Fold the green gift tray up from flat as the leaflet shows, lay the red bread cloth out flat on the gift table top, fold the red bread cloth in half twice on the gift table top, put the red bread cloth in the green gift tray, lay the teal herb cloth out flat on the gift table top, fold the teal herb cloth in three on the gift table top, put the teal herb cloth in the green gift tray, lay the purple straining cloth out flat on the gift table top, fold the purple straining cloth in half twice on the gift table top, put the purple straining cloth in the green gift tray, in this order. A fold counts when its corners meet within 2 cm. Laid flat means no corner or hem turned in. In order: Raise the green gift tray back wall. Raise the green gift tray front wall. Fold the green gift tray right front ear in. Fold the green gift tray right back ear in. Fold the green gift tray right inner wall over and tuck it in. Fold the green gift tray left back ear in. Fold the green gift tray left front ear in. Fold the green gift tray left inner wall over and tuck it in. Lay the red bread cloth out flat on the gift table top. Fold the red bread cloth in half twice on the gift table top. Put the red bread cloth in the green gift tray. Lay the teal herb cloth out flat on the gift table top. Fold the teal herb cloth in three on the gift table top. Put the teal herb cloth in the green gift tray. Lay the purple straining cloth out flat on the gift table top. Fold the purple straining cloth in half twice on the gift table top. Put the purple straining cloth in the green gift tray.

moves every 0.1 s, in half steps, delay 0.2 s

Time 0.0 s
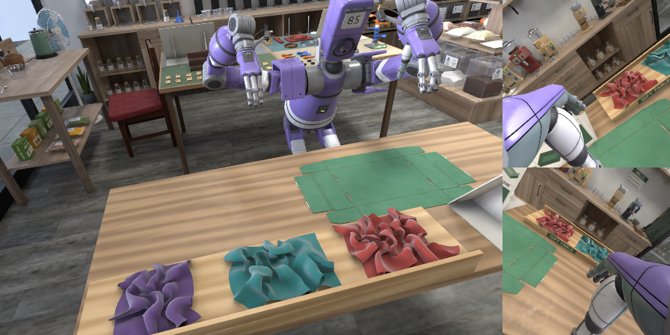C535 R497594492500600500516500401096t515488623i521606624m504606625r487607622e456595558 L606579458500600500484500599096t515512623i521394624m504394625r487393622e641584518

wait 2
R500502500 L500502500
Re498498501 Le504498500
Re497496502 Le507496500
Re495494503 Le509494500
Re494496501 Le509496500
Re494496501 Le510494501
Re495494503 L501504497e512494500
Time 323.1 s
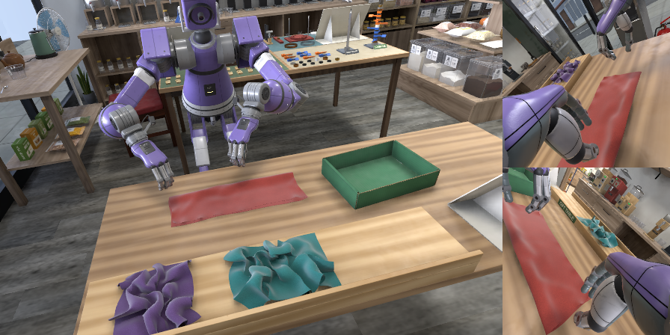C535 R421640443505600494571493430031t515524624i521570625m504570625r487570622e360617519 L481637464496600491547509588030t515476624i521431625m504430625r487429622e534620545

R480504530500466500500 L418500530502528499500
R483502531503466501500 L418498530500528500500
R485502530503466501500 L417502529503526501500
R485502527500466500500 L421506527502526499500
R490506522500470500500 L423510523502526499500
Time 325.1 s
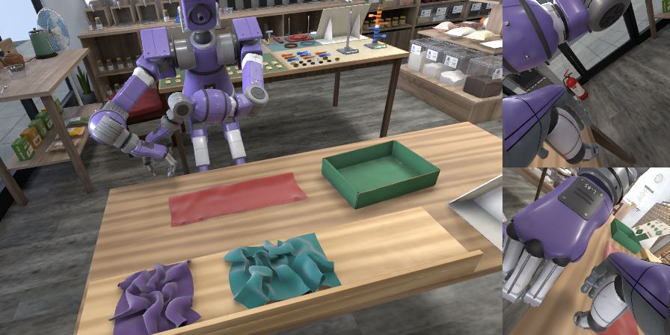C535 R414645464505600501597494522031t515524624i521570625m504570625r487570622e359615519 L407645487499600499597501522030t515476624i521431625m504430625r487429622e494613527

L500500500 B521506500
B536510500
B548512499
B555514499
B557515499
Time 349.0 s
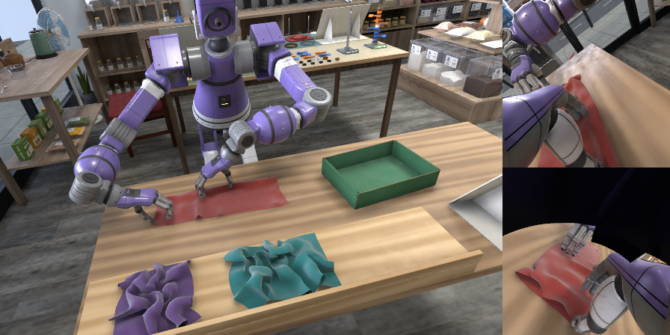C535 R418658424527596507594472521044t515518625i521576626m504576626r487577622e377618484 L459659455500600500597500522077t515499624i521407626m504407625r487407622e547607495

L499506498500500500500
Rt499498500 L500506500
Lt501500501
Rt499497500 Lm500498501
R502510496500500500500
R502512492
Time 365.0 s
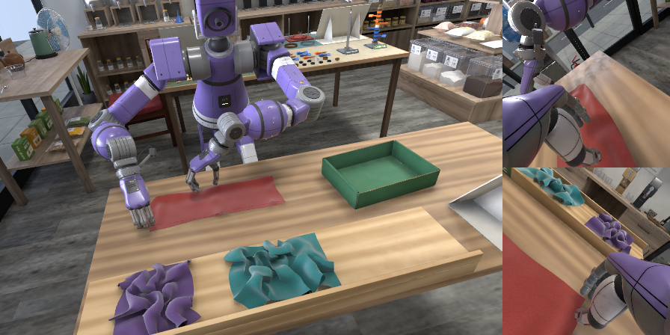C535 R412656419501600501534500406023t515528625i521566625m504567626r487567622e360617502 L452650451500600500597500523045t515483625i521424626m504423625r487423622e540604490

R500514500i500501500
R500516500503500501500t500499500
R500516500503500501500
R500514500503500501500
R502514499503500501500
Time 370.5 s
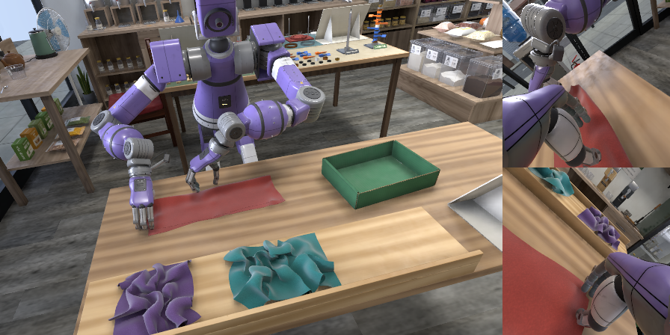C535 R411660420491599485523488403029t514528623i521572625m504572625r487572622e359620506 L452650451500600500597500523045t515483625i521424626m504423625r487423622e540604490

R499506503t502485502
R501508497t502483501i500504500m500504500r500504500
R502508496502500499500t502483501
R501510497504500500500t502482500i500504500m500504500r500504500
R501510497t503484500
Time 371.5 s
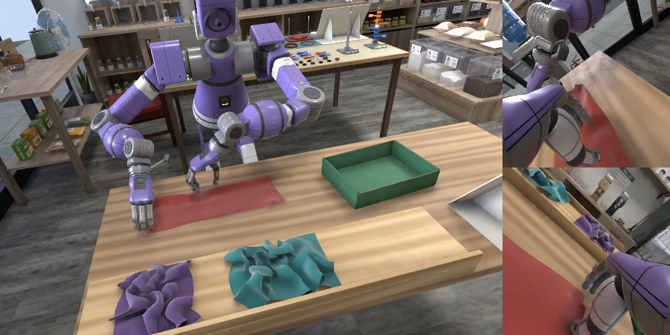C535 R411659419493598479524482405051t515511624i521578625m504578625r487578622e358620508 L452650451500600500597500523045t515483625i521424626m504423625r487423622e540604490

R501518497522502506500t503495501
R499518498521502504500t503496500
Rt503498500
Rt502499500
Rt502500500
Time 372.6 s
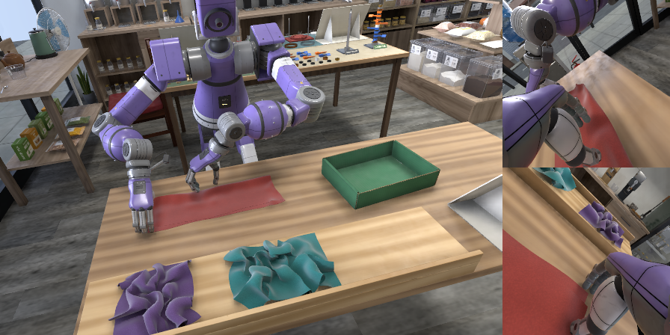C535 R411660419489599494522497403052t515511625i521578625m504578625r487578622e362620502 L452650451500600500597500523045t515483625i521424626m504423625r487423622e540604490

R499508503489498497500t500505499
Ri500497500m500497500r500497500
R498510501t501501499i499500500m500501500
R498510501t502505500i500497500m500499500r500494500
R498510501t501501500i500499500r500499500
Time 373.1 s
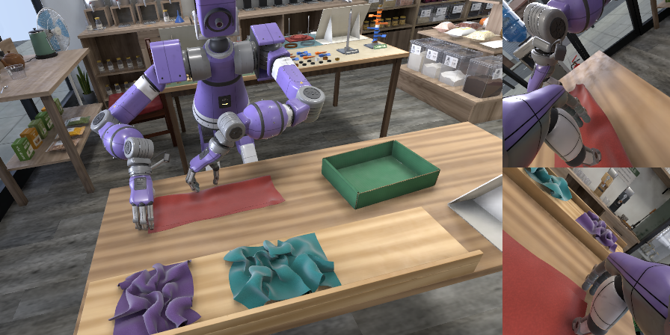C535 R411659420492598483524485404046t514515624i521576625m504576625r487576622e359620507 L452650451500600500597500523045t515483625i521424626m504423625r487423622e540604490

R500510500503500501500t501502500m500499500r500498500
R500512496511502503500t502510499i500495499m500497499r500497500
R499514494518502503500t501500501i500499500m500501500r500501500
R500514493521502504500t502507500i500496500m500498500r500497500
R501512495518502503500t501498501i500503501m500500501r500504500
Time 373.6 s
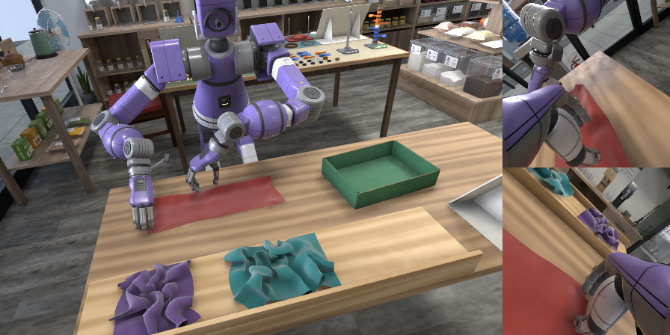C535 R411660420490599489523491403037t514521623i521572625m504574624r487571622e359620506 L452650451500600500597500523045t515483625i521424626m504423625r487423622e540604490

Rt501498501
R499510503503500501500t501497501
Rt501497501i500505501
Ri500505501
Ri500506500
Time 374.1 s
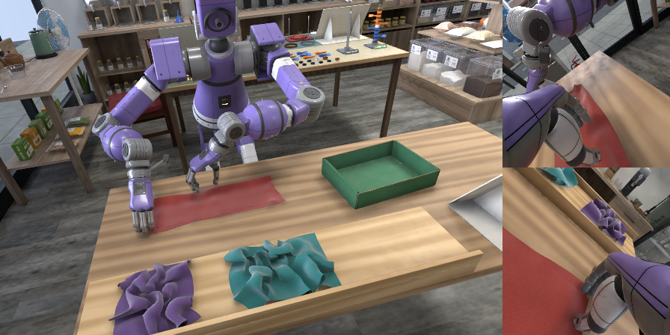C535 R411660419489599498522501402038t514520624i521571625m504574625r487575622e363620501 L452650451500600500597500523045t515483625i521424626m504423625r487423622e540604490

R498508501t502497500
R500504500i501506501
R500498500i501504501
R500492500
R501490497t499500500
R503494489t499501500i500498500
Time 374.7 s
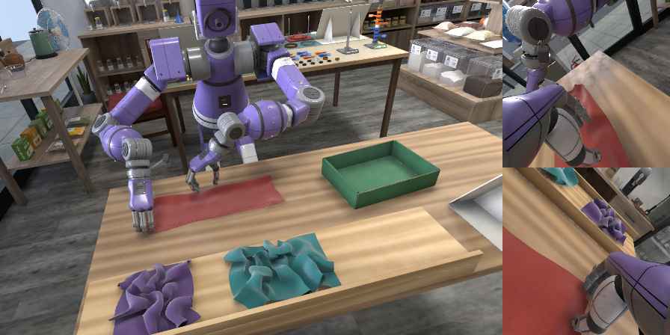C535 R411660420488599499522502402043t516518625i521577626m504574625r487575622e362620501 L452650451500600500597500523045t515483625i521424626m504423625r487423622e540604490

R505498485t499502500i499497500
R503504489
R500508496
R498508501497500499500
R498508501
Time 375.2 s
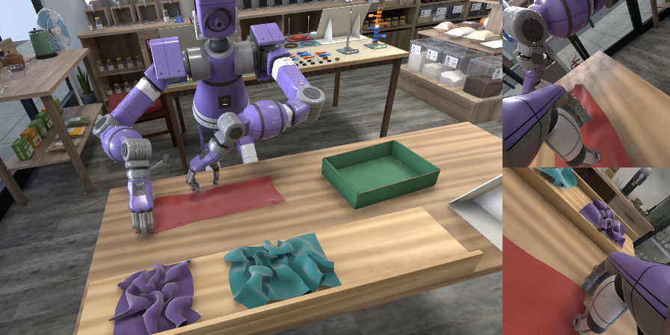C535 R412659417488599499522502402040t515519625i521575626m504574625r487575622e364620499 L452650451500600500597500523045t515483625i521424626m504423625r487423622e540604490

R500508500
R500510500
hold
R498510501i501500500
hold
Ri501500499
Rt500502500i500498500m500499500r500496500
R502510499t500510498i500494499m500497499r500493500
R501510497t501517497i499490499m500495499
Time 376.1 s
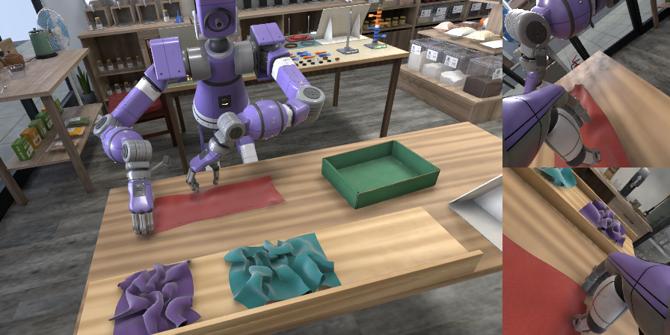C535 R412660417489599497522500402040t515519625i521574625m504574625r487575622e364621500 L452650451500600500597500523045t515483625i521424626m504423625r487423622e540604490

R501510497t502521495i500488497m500494498
R501510497t502515496i500489498m500495499r500497500
R502508499t501510497i500490498m500495499r500496500
R502506499m500496500r500496500
R502506499t500504500i500495500m500496500r500496500
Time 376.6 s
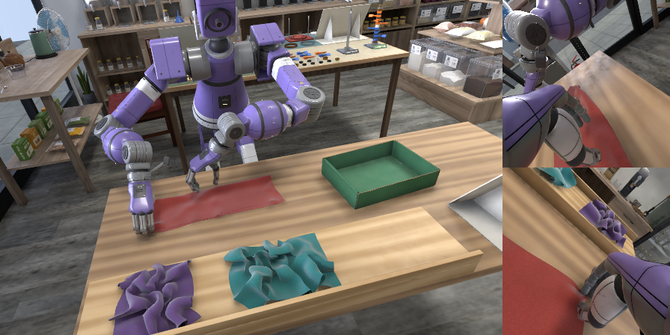C535 R412661416489599497522500402012t517539620i521564623m504568624r487568622e365621499 L452650451500600500597500523045t515483625i521424626m504423625r487423622e540604490

R502504499t500503500i500496500m500496500r500496500
Rt500501500r500496500
Rt499498501i500498500r500496500
Rt499495502i500500501m500499501r500497500
Rt499494503i500501501m500500501
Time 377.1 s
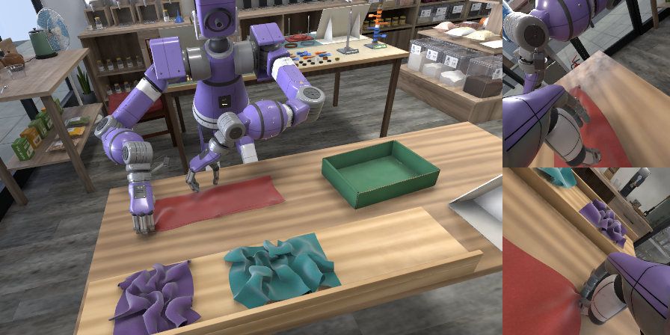C535 R412661416489599497522500402001t517543620i520558623m504561623r487561622e365622499 L452650451500600500597500523045t515483625i521424626m504423625r487423622e540604490

Rt499494502i500502501r500498500
Rt499495502r500498500
hold
Rt500496502m500500501
Rt500496501i501503501
Rt500495501m500501500
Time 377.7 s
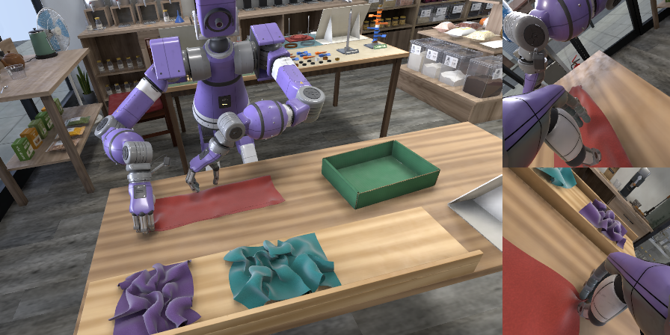C535 R413661416489599497522500402007t515538623i520558624m504561625r487557622e365622498 L452650451500600500597500523045t515483625i521424626m504423625r487423622e540604490

R500500500t500493501i500504501m500502500r500503500
R500494500t500493501i500506501m500503500r500507500
R500488500t500488501i500512501m500509500r501509499
R498484501498500501500t500495501i500505501m500504500r500508500
R500482500t500492500i500508500m500508500r500510500
R498482501501496497500t500497500i500502500m500502500r500505500
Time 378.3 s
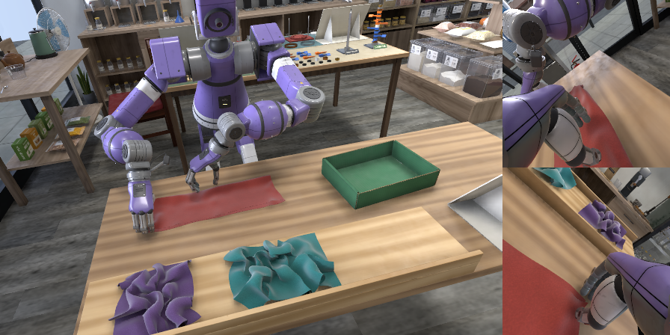C535 R413659416489599498522500402025t515527624i521567625m504567625r488564621e365621498 L452650451500600500597500523045t515483625i521424626m504423625r487423622e540604490

R497482506503484494500t500492500i500507500m500507500r500509500
R496482514505474493500t500497500i500502500m500502500r500503500
R496482516504470491500t500493500i500507500m500507500r500507500
R497480515503470489500t500497500i500503500m500503500r500502500
R496480514505468488500t500495500i500505500m500505500r500505500
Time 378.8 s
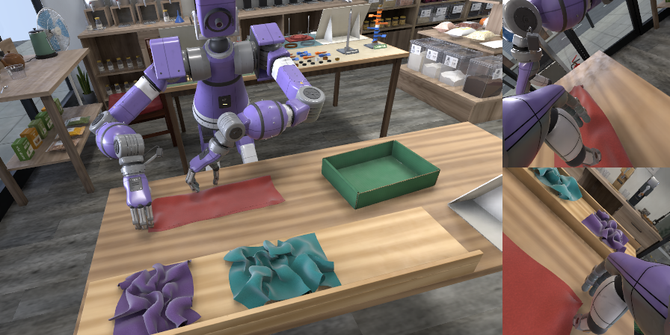C535 R412654418493600498535501406039t515520624i521574625m504574625r487574621e362618499 L452650451500600500597500523045t515483625i521424626m504423625r487423622e540604490

R495484512504472491500
R497490506501486495500
hold
R500500500502500499500
hold
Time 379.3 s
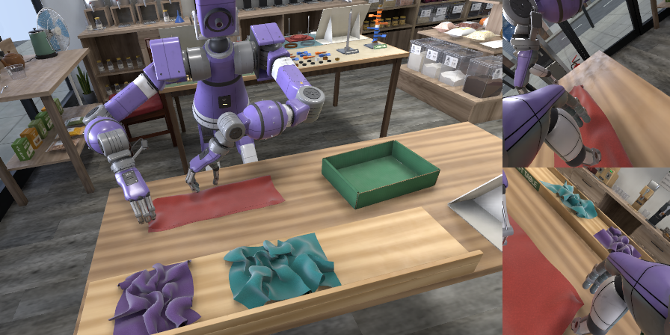C535 R412650421500600500554499416049t515515624i521579625m504579625r487580621e357612502 L452650451500600500597500523045t515483625i521424626m504423625r487423622e540604490

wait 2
R502500499
R503500501 L503500501 B500499500
R505500501 L505500501 B500498500
R505500501 L505500501 B500497500
R505500501 L505500501 B500496500
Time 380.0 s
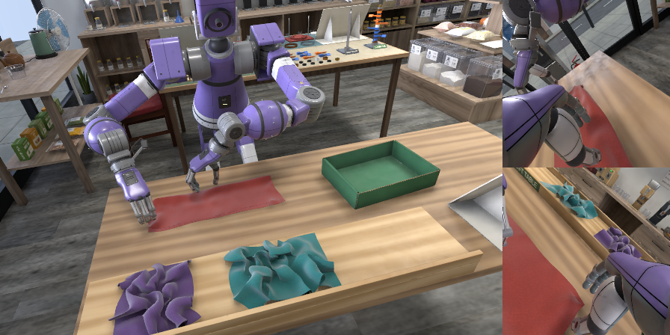C535 R412650421501600500554500416049t515515624i521579625m504579625r487580621e357612501 L452650451500600500597500523045t515483625i521424626m504423625r487423622e540604490

R508500502 L508500502 B500496500
R508500502 L510500501 B500495500
R511500503 L513500502 B500494500
R514502504 L513502502 B500494500
R514502504 L511502503 B500493500
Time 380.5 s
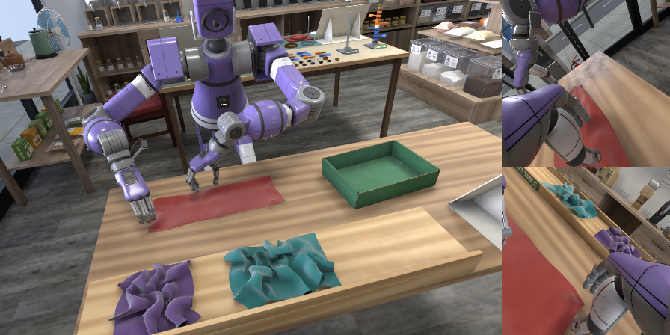C535 R412650421500600500554500416049t515515624i521579625m504579625r487580621e356613500 L452650451500600500597500522045t515483625i521424626m504423625r487423622e540604491

R515500503 L515500503 B500493500
R515500503 L516500504 B500492500
R518500503 L516500504 B500491500
R519498505 L519500505 B500490500
R519500505 L519500505 B500490500
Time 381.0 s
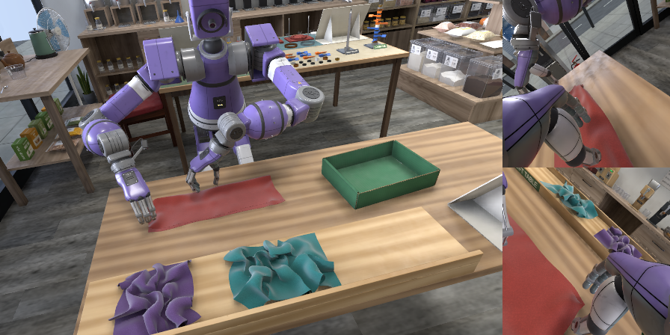C535 R412650421501600500554500416049t515515624i521579625m504579625r487580621e353614499 L452650451500600500597500523045t515483625i521424626m504423625r487423622e540605492

R522500506 L522500506 B500489500
R524500505 L524500505 B500489500
R524500505 L524500505 B500488500
R525500507 L525500507 B500487500
R525500507 L525500507 B500487500
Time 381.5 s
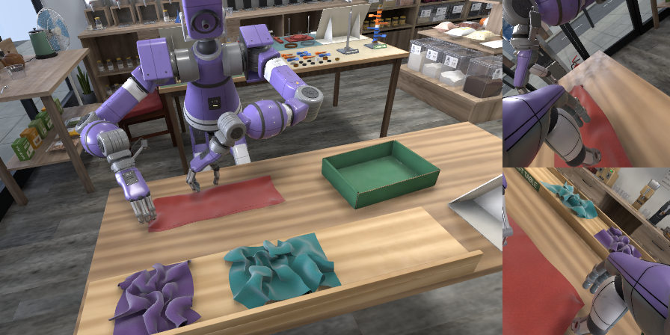C535 R412650421500600500554500416049t515515624i521579625m504579625r487580621e350616496 L452650451500600500597500523045t515483625i521424626m504423625r487423622e539605493

R526502506 L525500507 B500487500
R529500506 L528500505e521492513 B500486500
R529500506 L531502505 B500485500
R526500506 L527500507 B500485500
R530500508 L530500508 B500485500
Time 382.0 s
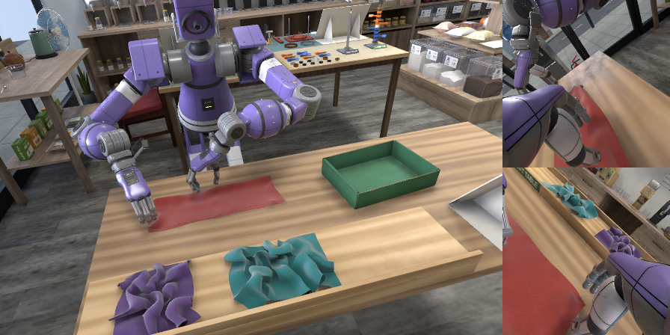C535 R412650421500600500554500416049t515515624i521579625m504579625r487580621e347619492 L452650451500600500597501523045t515483625i521424626m504423625r487423622e538604495

R531500505 L529500506 B500485500
R532500507 L532500507 B500484500
R532500507 L532500507 B500483500
R530500508 L532500507 B501483500
R533500509 L534500508 B501483500
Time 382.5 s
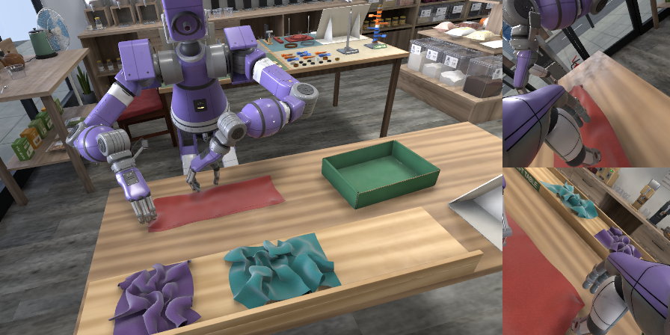C535 R412650421500600500554500416049t515515624i521579625m504579625r487580621e343622488 L452650451499600500597501523045t515483625i521424626m504423625r487423622e536604498

R534500508 L534500508 B500483500
R534500508 L533500509 B500483500
R533500509 L532500507 B500483499
R536500507 L534502508 B500483499
R534500508 L534502508 B500483500
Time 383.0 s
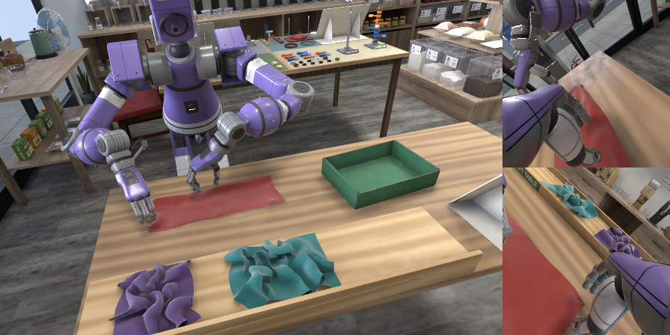C535 R412650421500600500554500416049t515515624i521579625m504579625r487580621e340625482 L452650451500600500597501523045t515483625i521424626m504423625r487423622e533603501

R534500508 L534500508e521488520 B500482500
R534500508e523504487 L534500508 B500482500
R532500507 L534500508 B500482500
R535500510 L534500508 B500482500
R534500508 L534500508 B500483500
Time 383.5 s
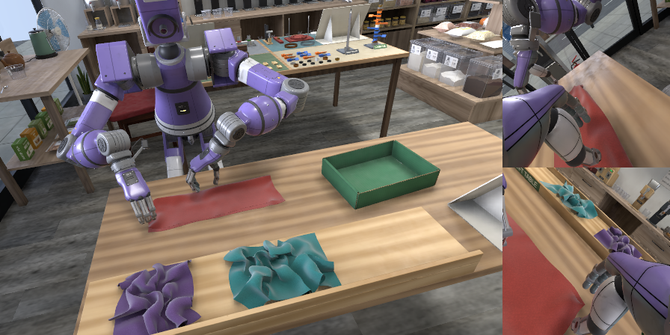C535 R412650421500600500554500416049t515515624i521579625m504579625r487580621e338627477 L452650451500600500597500522045t515483625i521424626m504423625r487423622e529601505

R535500510 L534500508 B500482500
R534500508 L534500508 B500482500
R532500507 L532500507 B501483500
R534500508 L534500508 B501483500
R534500508 L534500508 B500483500
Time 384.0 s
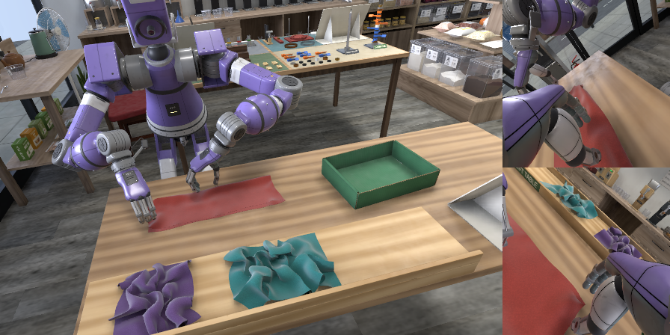C535 R412650421501600500554500416049t515515624i521579625m504579625r487580621e336629473 L452650451500600500597500522045t515483625i521424626m504423625r487423622e524600510

R534500508 L533500509 B500483500
R533500509 L533500509 B500483500
R532500507 L533500506 B500483500
R532500507 L532500507 B500484500
R530500508 L530500508 B500485500
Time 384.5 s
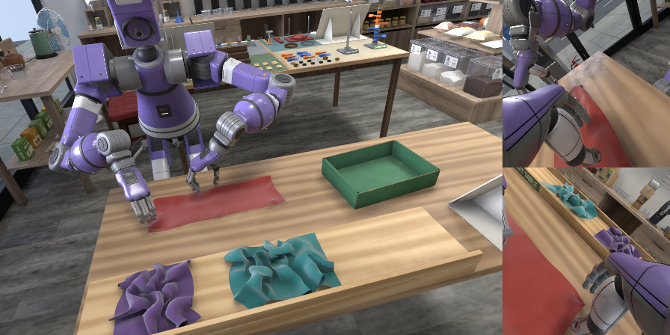C535 R412650421500600500554500416049t515515624i521579625m504579625r487580621e335631468 L452650451500600500597500522045t515483625i521424626m504423625r487423622e519599514

R532500507 L530500508 B500485500
R529500506 L531500505 B500485500
R529500506 L528500505 B500485500
R526500506 L526500506 B500486500
R526500506 L527502507 B500486500
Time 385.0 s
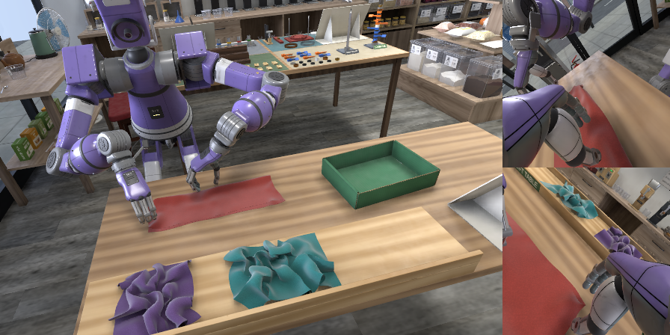C535 R412650421500600500554500416049t515515624i521579625m504579625r487580621e334632465 L452650451500600500597501522045t515483625i521424626m504423625r487423622e513598517

R526500506 L526502508 B500487500
R524500505 L524500505 B500487500
R525500507 L524500505 B500488500
R522500506 L524500505e505488509 B500488500
R522500506 L522500506 B501489500
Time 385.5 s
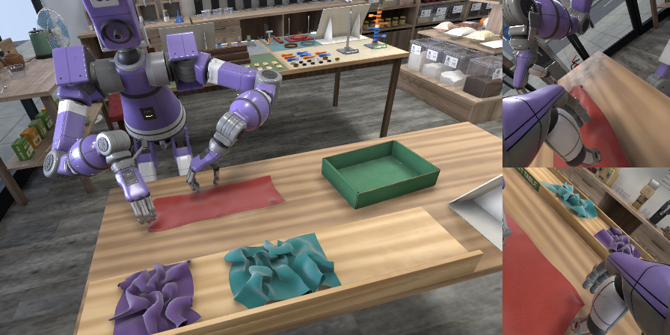C535 R412650421500600500554500416049t515515624i521579625m504579625r487580621e333632462 L452650451500600500597500522045t515483625i521424626m504423625r487423622e508597520

R519500505 L521500504 B501490500
R519500505 L518500503 B500491500
R519500505 L518500503 B500491500
R516498504 L517500506 B500491500
R514500501 L514500504 B500492500
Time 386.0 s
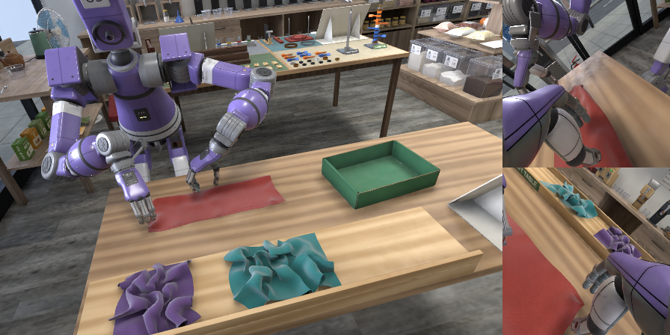C535 R412650421500600500554500416049t515515624i521579625m504579625r487580621e332632461 L452650451500600500597500522045t515483625i521424626m504423625r487423622e503595521

R514500501 L513500502 B500493500
R514500504e507494496 L514500504 B500494500
R511500503 L511500503 B500494500
R508500502 L510500501 B500495500
R508500502 L508500502 B500496500
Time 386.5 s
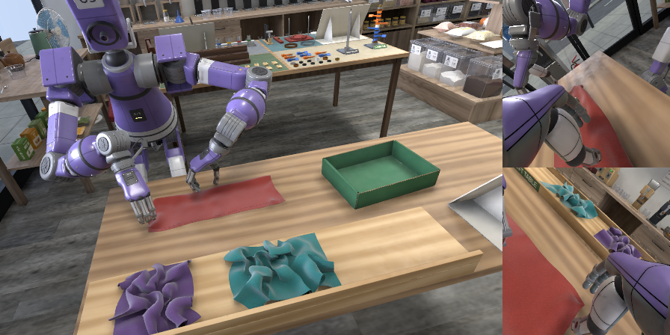C535 R412650421500600500554500416049t515515624i521579625m504579625r487580621e332632459 L452650451500600500597500522045t515483625i521424626m504423625r487423622e500594522

R508500502 L508500502 B500496500
R506500503 L505500501
R504500502 L503500501 B500498500
R503500501 L503500501
hold
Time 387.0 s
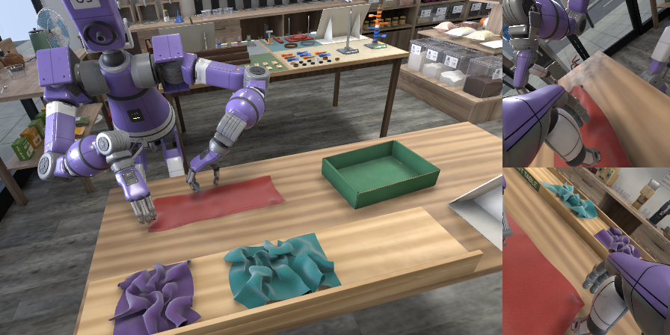C535 R412650421501600500554500416049t515515624i521579625m504579625r487580621e331631459 L452650451500600500597500522045t515483625i521424626m504423625r487423622e498593523

hold
R499502498501486502500 L476500495t500499500m500501500
R497502499501472502500i500499500m500499500r500499500 L454500487499500503500
R496502498501468502500 L443498484
R496502498501468502500t500501500m501500500 L441498485499500503500i500501500
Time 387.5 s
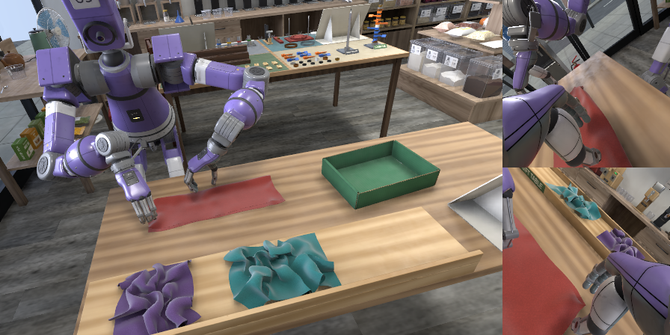C535 R412650421500600501557501418049t515515624i521579625m504579625r487580621e331631458 L450650451500600500597500523045t515483625i521424626m504423625r487423622e498594522

R496502498501468502500m500499500r500499500 L444498486499500503500
R497502499501466502500m500500501r500499500 L443498484t500499500r500501500
R498502497502466503500t500505500i500497500m500499500 L443498484499500503500
R498504497502468503500t500501500i500499500m500499500r500499500 L444500486i500501499e487506468
R497502499501468502500t500504500i500497500m500498499 L445500488499500503500m500501500
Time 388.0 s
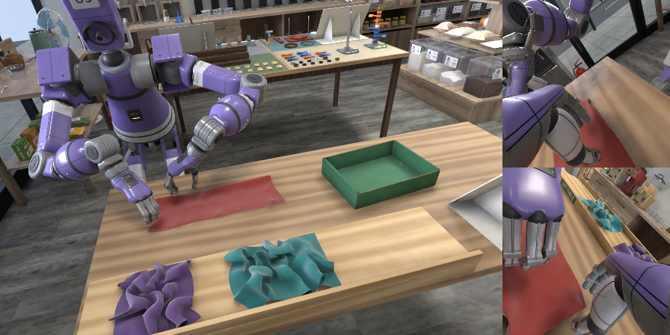C535 R411651420497600501581503441048t515515624i521578625m504578626r487578621e326628456 L433650446497600499597503522043t515482625i521425626m504424625r487424622e495597514

R497502499501468502500t500499500i500499500m500499500r500499500 L444498486499500503500i500501500m500499500
R496502498501468502500i500499500m500499500 L442498487498500504500m500501500
R496502498501468502500t500499500m500501500r500499500 L442500487498500504500t500499499i500499500m500499500r500501500
R497504499500468504500m500499500r500499500 L444500486i501500500m500501500
R497502499500468504500m499500500r500499500 L445500485499500503500t499499500i501500500m500501500
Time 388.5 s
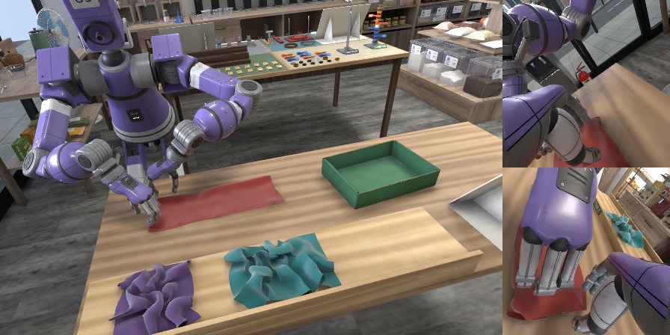C535 R410652420495600501594505465044t515518624i521575625m504577625r487577622e325625454 L419650443495600499597505522042t516482625i521426625m504424625r487424622e490600505

R499502498501468502500t500504500i500497500m500498500r500499500 L458504487499500505500
R497502499501468502500t500501500i500499500r500499500 L473508493499500505500e489506485
R497502499502468503500t500504500i500497500r500499500 L483508494499500505500i499500500
R497502499502468503500t500499500i500501500r500499500 L482508492498500508500
R499504498502468503500t500500501m500499500 L482510492
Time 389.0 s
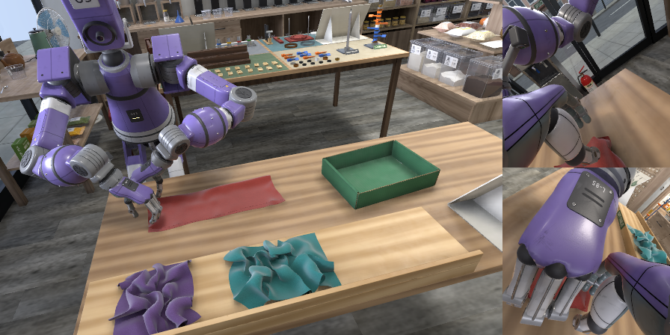C535 R409652419492600499600508495040t515519624i521574625m504576625r488576622e326622451 L407651440492600498597508522040t515481625i522426625m504425625r487425622e485603498

R499504498501470502500t500499500i500501500 L483510494499500505500
R499502498501482502500 L489506497
hold
R500498500500498500500
hold
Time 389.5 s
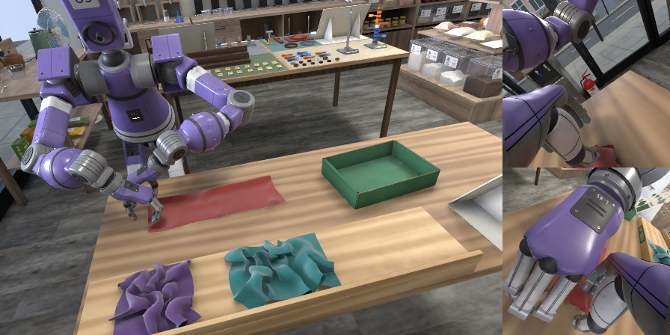C535 R409653419490599498597510522040t515519624i521574625m504574625r488575622e330618449 L402653438487599497597514522040t515481625i521426625m504425625r487425622e483606496

hold
R499510498 L501508497
R497518499 L501516497
R497520499 L501518497
R499516498 L501518495
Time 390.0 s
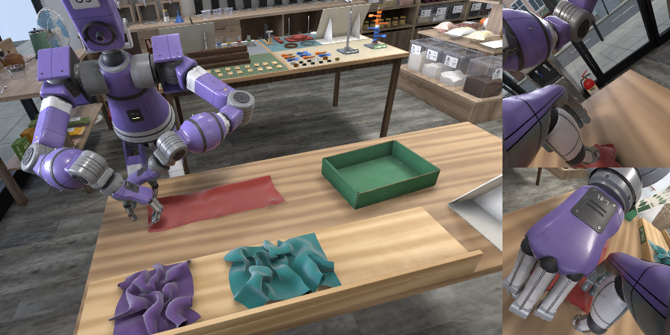C535 R409653419490599498597510522040t515519624i521574625m504574625r488575622e330618449 L403653438487599497597514522040t515481625i521426625m504425625r487425622e483606496

R500516500 L502518496
R500516500 L500516500
R500514500 L500514500
R500512500 L500512500
L499508503
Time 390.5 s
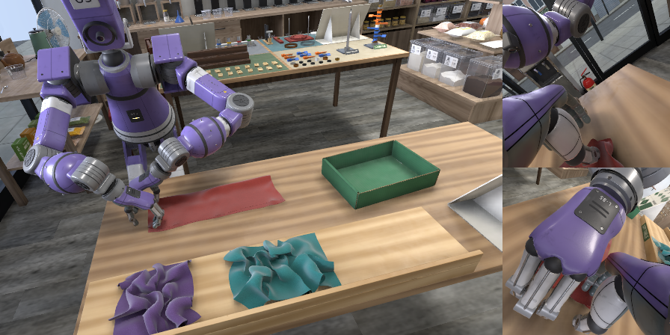C535 R408659419490599498597510522040t515519624i521574625m504574625r488575622e330620450 L403658437487599497597514522040t515481625i521426625m504425625r487425622e482608496

L499504505
L498504508t501500500
L498504508
L498504508t502501500
L498502508t503501500
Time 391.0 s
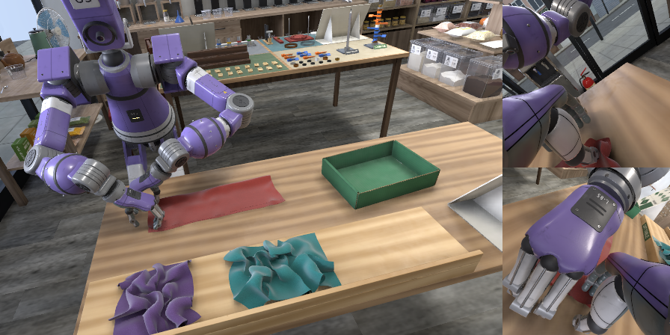C535 R409660419490599498597510522040t515519624i521574625m504574625r488575622e330621451 L403659438487599497597514522040t513480624i521426625m504425625r487425622e482609497

Ri500501500
Lt504501500
hold
Lt504501500
hold
R492502498 L491502500
R473502493 L472502495501500497500t504501501
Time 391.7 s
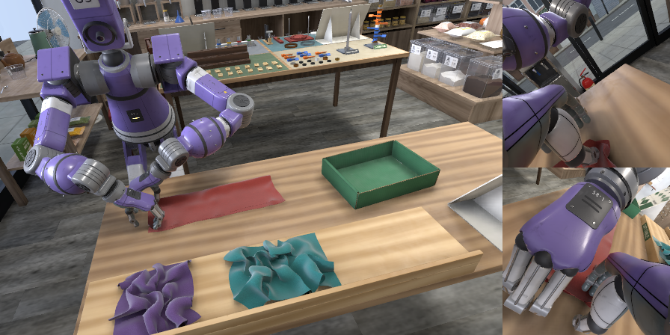C535 R408660419490599498597510522040t515519624i521574625m504574625r488575622e330621451 L402659439487599497597514522040t514481624i521426625m504425625r487425622e482609497

R456502488501502497500 L454504492e477500467
R448502486500502496500m500501501 L447504489501500497500
R449502488500500496500 L448504490502500496500t503498500
R452502488501500497500i500499500 L451504491501500495500t502497500
R451504487501500497500m500499499 L450504489t502496500
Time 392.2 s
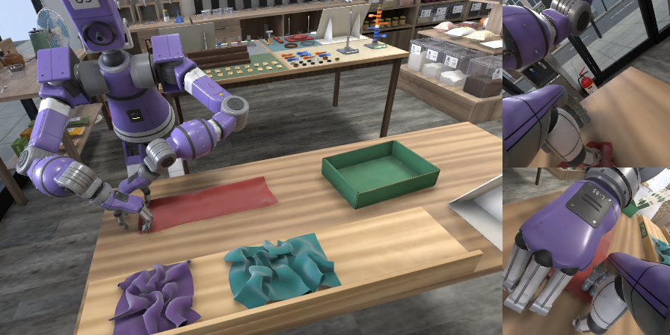C535 R399660417493600498597508521041t515519624i521575625m504575626r488575622e323622451 L393659438490599498597511522043t516484625i521426625m504425625r487425622e478609491

R449504488502500496500e459496505 L449504488501500497500
R449504488 L447504489501500497500t501496500
R449502488501500497500 L449504488500500496500
R449502488501500497500 L449504488500500496500
R449504488501500497500 L448506486501500497500
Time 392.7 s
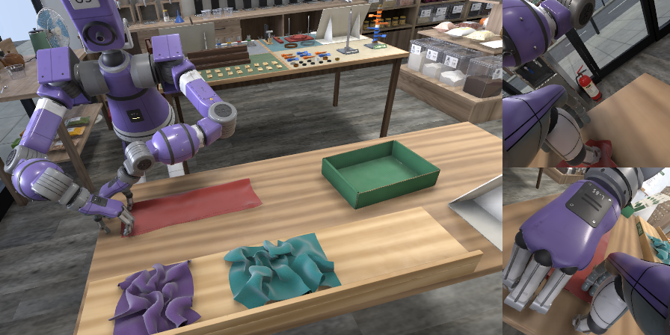C535 R388660414496600499598505522040t515519624i521575625m504574625r488575622e312622453 L382660435493600499597507522041t516481625i521426625m504425625r487425622e468610482

R457504490504500491500 L455508489502500492500t500498499
R468506493505500481500 L467510494502500480500
R476510495506500471500 L474512494505500472500t499497499
R479510496507500468500i500499500 L478512494507500468500e441470462
R481510495506500471500 L481512495506500471500
